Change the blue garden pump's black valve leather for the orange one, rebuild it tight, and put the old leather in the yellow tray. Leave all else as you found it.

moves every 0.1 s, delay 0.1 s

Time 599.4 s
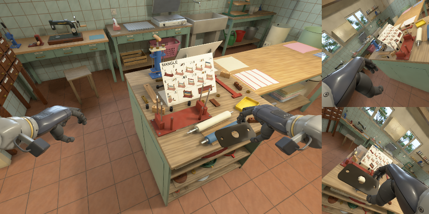C542 R575598328491596528470471591052t516509624i524576626m506577625r490543556l478541551e628582229 L435598327508596528473529408046t515484624i524423626m506423625r490460566l479461559e399617245 E500543

B502451563
B502454558
B502458553
Rt501532494 B501463548
B501468542
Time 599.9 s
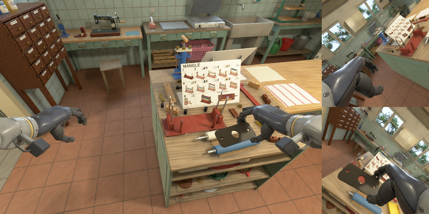C542 R575598328491596528470471591052t516509624i524576626m506577625r490543556l478541551e628582229 L435598327508596528473529408046t515484624i524423626m506423625r490460566l479461559e399617245 E500543

B501472536
B500476530
B500481524
B500487518
B500492511
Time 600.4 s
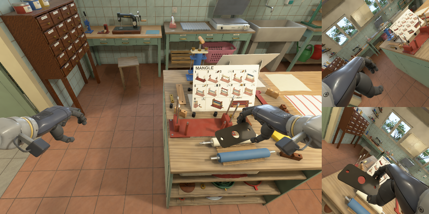C542 R575598328491596528470471591052t515509624i524576626m506577625r490543556l478541551e628582228 L435599326508596528473529408046t515484624i524423626m506423625r490460566l479461559e399617245 E500543

B500496504
B500496500
B500491500
B500484500
B500477500
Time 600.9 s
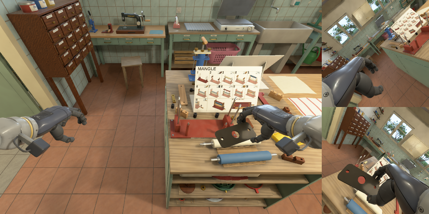C542 R576598328492596528470471591052t515509624i524576626m506577625r490543556l478541551e630582228 L435599326509596528473529408046t515484624i524423626m506423625r490460566l479461559e401617245 E500543

B501471500
B501464500
B501459500
B500454500
B501449500
